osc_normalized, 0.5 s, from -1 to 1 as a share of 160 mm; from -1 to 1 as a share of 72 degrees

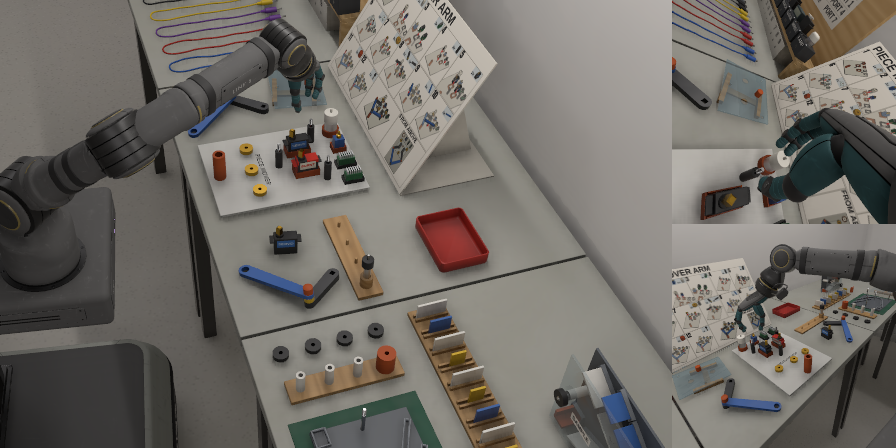R 551 174 112, 0 0 -100, 58 82 0, 37, tips 13 14 104, 18 64 105, 3 64 105. Camera 353 -1159 1134, 14 69 -71, 99 -16 4

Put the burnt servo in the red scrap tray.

[-0.010, -0.241, -0.004, 0.000, -0.001, 0.245, 0.07, 0.000, 0.000, 0.000, 0.000, 0.000, 0.000, 0.000, 0.000, 0.000]
